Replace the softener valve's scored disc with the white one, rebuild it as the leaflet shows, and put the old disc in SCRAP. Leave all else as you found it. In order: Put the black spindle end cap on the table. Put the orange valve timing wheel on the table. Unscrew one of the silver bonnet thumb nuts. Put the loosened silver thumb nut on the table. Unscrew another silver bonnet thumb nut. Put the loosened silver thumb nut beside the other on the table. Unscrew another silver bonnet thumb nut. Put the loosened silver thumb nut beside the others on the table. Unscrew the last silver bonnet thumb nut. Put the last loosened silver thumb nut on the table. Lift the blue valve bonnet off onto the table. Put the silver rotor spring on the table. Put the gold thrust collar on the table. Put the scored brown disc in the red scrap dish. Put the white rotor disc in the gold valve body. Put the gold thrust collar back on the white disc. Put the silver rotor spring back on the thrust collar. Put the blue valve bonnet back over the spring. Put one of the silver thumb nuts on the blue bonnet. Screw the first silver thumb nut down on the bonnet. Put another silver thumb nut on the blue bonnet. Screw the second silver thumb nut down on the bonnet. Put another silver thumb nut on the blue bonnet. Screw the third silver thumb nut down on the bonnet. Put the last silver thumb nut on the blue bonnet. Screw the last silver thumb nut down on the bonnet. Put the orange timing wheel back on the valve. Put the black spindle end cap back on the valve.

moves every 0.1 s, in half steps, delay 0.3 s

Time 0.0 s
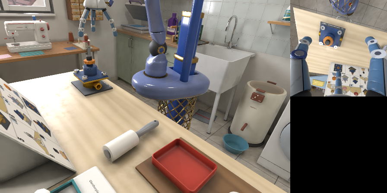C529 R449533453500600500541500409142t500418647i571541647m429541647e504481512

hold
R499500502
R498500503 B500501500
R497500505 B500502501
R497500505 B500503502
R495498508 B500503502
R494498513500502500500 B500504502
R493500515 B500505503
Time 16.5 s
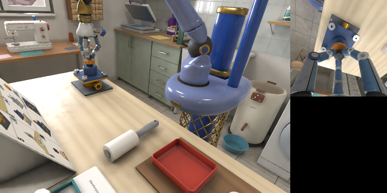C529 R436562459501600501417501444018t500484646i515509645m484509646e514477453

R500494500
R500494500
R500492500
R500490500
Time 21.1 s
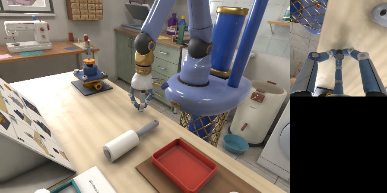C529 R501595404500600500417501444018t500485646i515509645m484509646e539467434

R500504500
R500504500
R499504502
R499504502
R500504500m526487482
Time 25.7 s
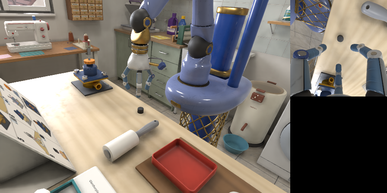C529 R493574412501600500417500444071t500456647i538522646m462522646e548462445

R435456554
R435462554
R434466553
R433470554
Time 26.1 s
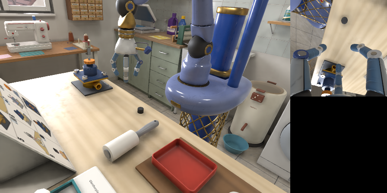C529 R481565422501600500417501444071t500456647i538522646m462522646e546462447

R431476556
R431482556
R431484556
R430488558
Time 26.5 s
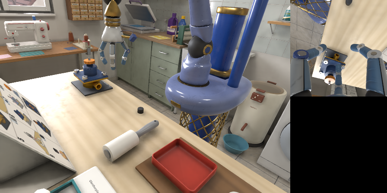C529 R467559434501600500417501444071t500456647i538522646m462522646e539464448

R430490558
R429492557
R429494559
R434502555
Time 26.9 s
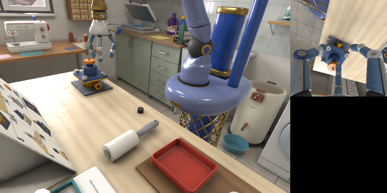C529 R452556446501600500417501444071t500456647i538522646m462522646e529468449

R444514547
R466534528
R485548512
R498546503
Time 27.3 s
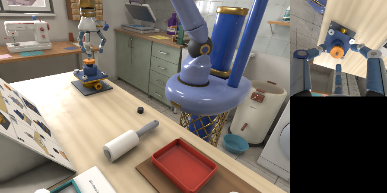C529 R438556458501600500417501444071t500456647i538522646m462522646e516475452

R502536501
R503524499
R501514498
R500506500
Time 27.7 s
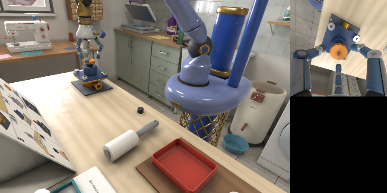C529 R436566459501600500417501444071t500456647i538522646m462522646e513478452

R500502500
hold
hold
R500498500t500505500i496498500m504498500
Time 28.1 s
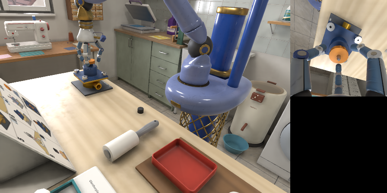C529 R436568459500600500417501444071t500456647i538522646m462522646e513478452

R500496500
R500496500t500505500i496498500
Rt500505500i496498500m504498500
Rt500505500i496498500m504498500
Rt500505500i496498500m504498500
Rt500505500i496497500m504498500
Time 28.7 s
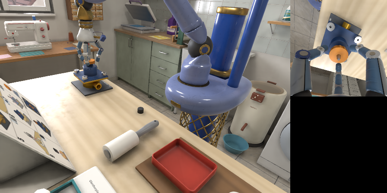C529 R436567459500600500417501444063t500461647i534520646m465520646e513478452

Rt500505500i496497500m504498500
Rt500505500i496498500m504498500
Rt500500499i496498500m504498500
Rt500499500i501500500m504498500
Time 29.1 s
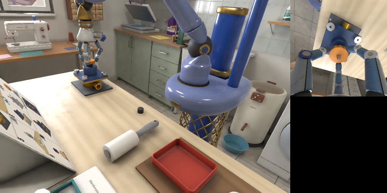C529 R436567459500600500417501444051t500468647i529517646m470518646e513478452

Rt500507498i493495498m506496498
Rt500515496i485491494m513492495
Rt500519493i478488490m519489491
hold
Rm519489492
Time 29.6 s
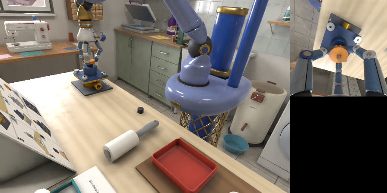C529 R436567459500600500417501444046t500470647i528515647m473516646e513478452

hold
R500498500
R500496500
R500496500
R500496500
R500494500
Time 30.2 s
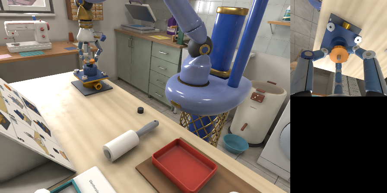C529 R436567459501600500417501444044t500471646i527516646m473515646e513478452

R500494500
R500494500
R500492500
R500490500
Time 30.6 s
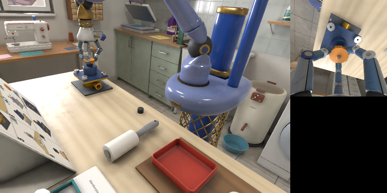C529 R436566459501600500417501444044t500471646i527516646m473515646e513478452

R500490500
R500490500
R500488500
R500488500t500516494i480488491m520490491
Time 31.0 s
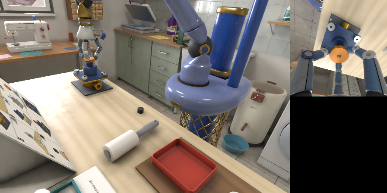C529 R436565459500600501417501444044t500472646i527516646m473515646e514477452

R500488500
R500488500
R500488500
R500488500
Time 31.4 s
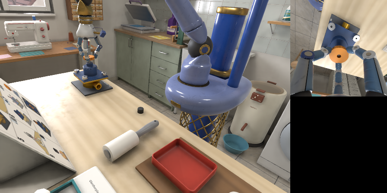C529 R436562459501600500417501444044t500472646i527516646m473515646e514477452

R500488500
R500488500
R500488500
R500492500
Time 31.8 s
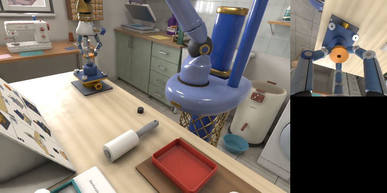C529 R436560459500600500417501444044t500472646i527515646m473516646e515476453

hold
hold
R501496498
R502490497
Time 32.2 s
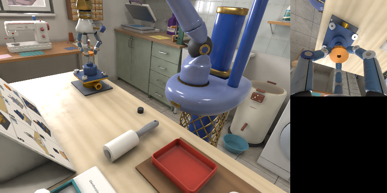C529 R436558459500600501417501444044t500472646i527515646m473516646e515476453

R510490488
R517496477
R525500464
R532504454
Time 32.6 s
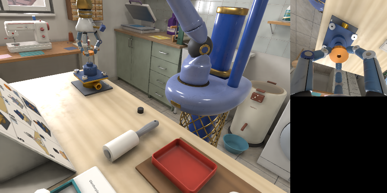C529 R437557458500600500417501444044t500472646i527515646m473516646e516475452

R540506445
R545506436
R548506431
R550508428
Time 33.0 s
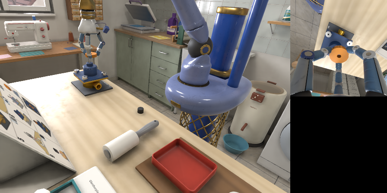C529 R444557449500600501417501444044t500472646i527515646m473516646e522472449

R550510428
R552512429
R551514431
R549518429
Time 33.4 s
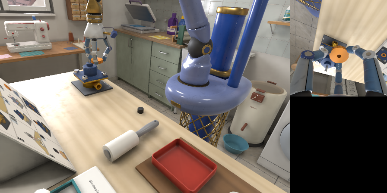C529 R454559433500600501417500444044t500472646i527515646m473516646e530468445

R548522428
R547528430
R547532433
R548534436
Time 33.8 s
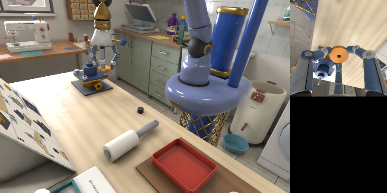C529 R465563418500600501417501444044t500472646i527515646m473516646e535466442

R545536436
R544538438
R544540438
R543544440
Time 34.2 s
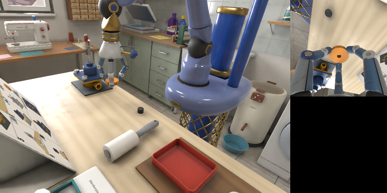C529 R475571404500600501417501445044t500472646i527515646m473516646e536467437

R535554451
R525562464
R514562478
R506558490
